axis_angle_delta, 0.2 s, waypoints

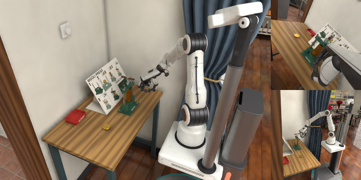R 449 -304 1004, 1 3 -100, 94 34 2, 2, tips 24 50 154, 25 83 156, 9 64 89, -14 60 80, -31 60 72. Base. Camera -30 911 1889, 36 -75 -55, -90 -43 0

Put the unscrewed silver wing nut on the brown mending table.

position: 0.0 0.0 -5.5; rotation: -0.98 -0.17 -0.08 0.4; gripper: 0.0; thumb: 0.1 0.7 -0.2; index: 0.1 -0.8 -0.4; middle: 0.0 0.0 0.0; ring: -0.1 0.0 0.1; little: 0.1 0.0 0.0
base: 0.0 0.0 0.0
